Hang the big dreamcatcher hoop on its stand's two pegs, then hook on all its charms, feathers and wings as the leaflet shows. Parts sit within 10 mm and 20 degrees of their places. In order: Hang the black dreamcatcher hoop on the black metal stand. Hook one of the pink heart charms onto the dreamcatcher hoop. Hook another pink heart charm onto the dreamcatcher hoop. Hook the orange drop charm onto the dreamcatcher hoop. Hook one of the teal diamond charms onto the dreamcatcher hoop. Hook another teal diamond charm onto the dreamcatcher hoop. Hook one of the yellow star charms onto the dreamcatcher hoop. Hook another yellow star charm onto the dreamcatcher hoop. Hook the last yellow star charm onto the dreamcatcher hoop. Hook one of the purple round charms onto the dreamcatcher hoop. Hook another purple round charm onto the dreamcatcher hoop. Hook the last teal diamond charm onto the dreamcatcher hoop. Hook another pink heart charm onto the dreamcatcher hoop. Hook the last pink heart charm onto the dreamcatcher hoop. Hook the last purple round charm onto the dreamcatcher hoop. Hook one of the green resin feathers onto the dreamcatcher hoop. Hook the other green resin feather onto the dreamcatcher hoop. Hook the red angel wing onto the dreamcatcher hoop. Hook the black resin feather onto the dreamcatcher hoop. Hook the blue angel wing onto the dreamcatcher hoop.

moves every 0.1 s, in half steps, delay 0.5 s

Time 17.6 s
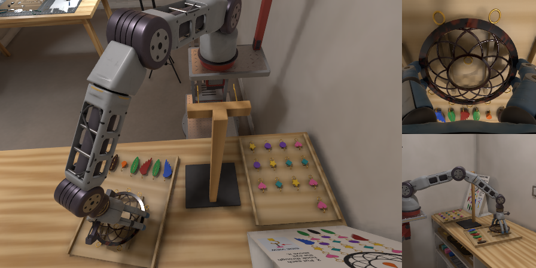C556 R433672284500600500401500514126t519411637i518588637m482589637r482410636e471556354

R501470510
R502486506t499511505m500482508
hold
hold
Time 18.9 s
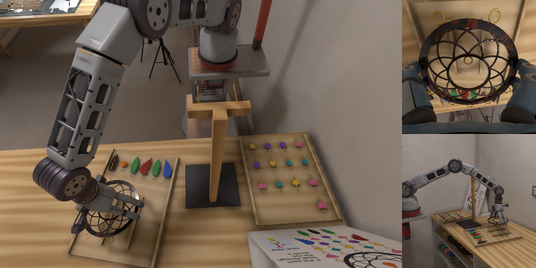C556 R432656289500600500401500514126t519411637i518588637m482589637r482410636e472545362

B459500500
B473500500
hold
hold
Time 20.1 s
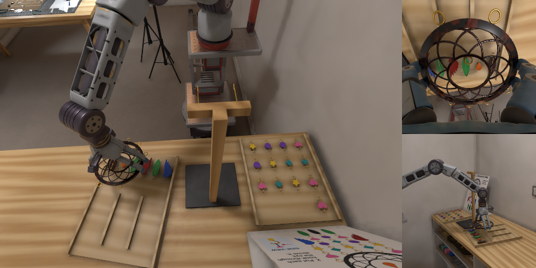C556 R430656326500600500401500514126t519411637i518588637m482589637r482410636e470544396

R535472498474512512500i501480509m501483508r501520509
R535468500472512510500
R537464504470512511500
R537464506469510509500
R538462509469510509500
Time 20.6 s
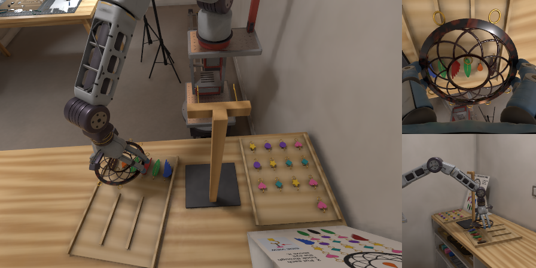C556 R433654325496600492402497518126t518411637i518588637m482589637r482410636e474536399

R537460512469510507500
R539456513467508508500
R538454514467506508500
R538452514469506507500
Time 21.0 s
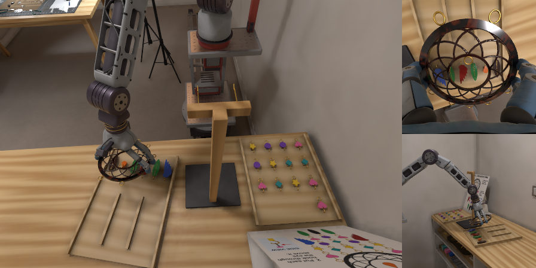C556 R440647324486595472404494527126t518411637i518588637m482589637r482410636e481522405

R534450517469504507500
R534446515467502508500
R532446516467500508500
R534446515469496507500
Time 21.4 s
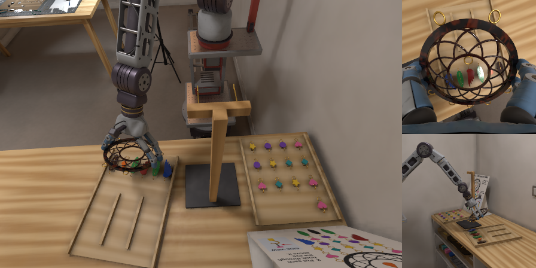C556 R448638326478585453406496535126t518411637i518588637m482589637r482410636e487512413

R536446514469492509500
R541448513469488509500
R547450511472484510500
R552452512474480510500
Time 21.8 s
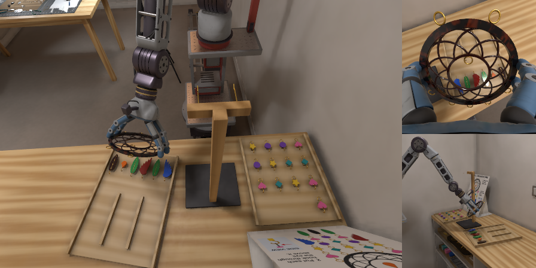C556 R455627329473571435407499538126t518411637i518588637m482589637r482410636e493504420

R555450511475478507500
R556450513475478505500
R558446512473480506500
R557444508472480504500
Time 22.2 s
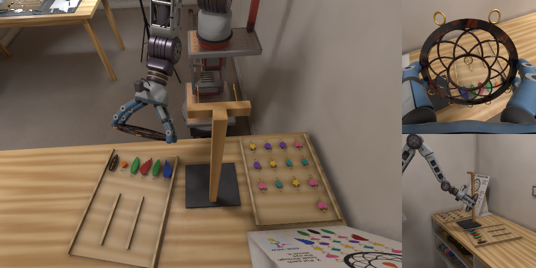C556 R463615331473553420405501532126t518412637i518588637m482589637r482410636e496499426

R558440506471482502500t500511505i500479509
R560438505471482502500
R566440503471484502500
R565442501473484500500
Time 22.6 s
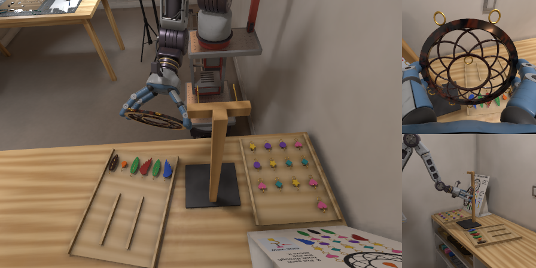C556 R474604333484536408402500517126t518412637i518588637m482589637r482410636e499496430

R561446503477484499500
R548458500481486499500
R535472498487492500500
R518488497494496500500
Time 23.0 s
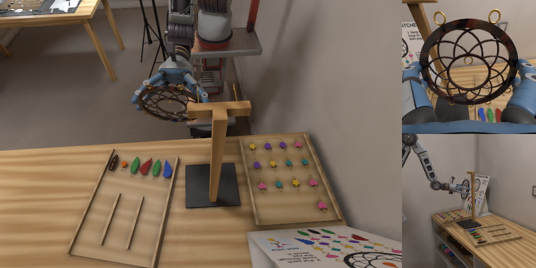C556 R487591335495517402400500505126t518412637i518588637m482589637r482411636e503494433

R506494500
hold
hold
R506502498
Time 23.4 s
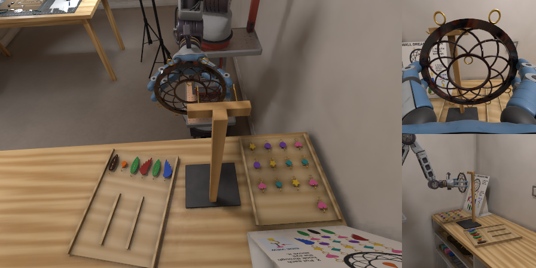C556 R499581335505502400400500495126t518412637i518588637m482589637r482411636e506493434

R513502494
R522502491
R528502490
R533500490
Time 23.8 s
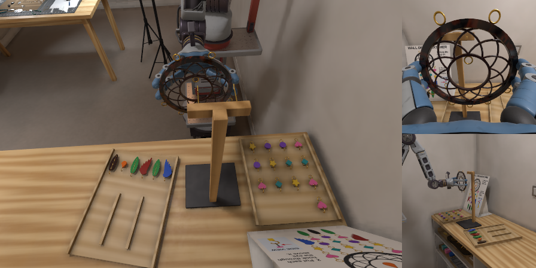C556 R500579335506500400400500494126t518412637i518588637m482589637r482411636e506493434

R531500491
R525498493
R519500494
hold
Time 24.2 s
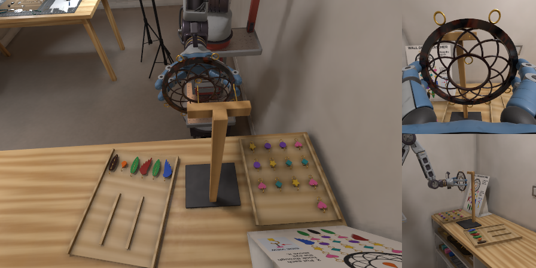C556 R504580333506500400400500494126t518412637i518588637m482589637r482411636e508493433

R504500499
hold
hold
hold
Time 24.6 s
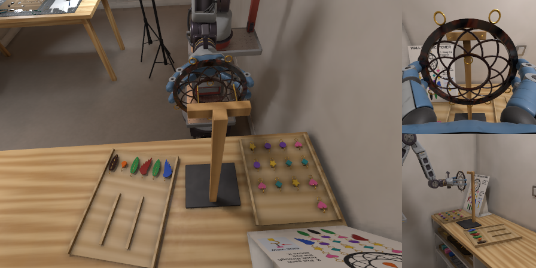C556 R509580332506500400400500494126t518412637i518588637m482589637r482411636e511493432

R501504496
R502508487
R502516479
R501518475
R500520471
R502520470
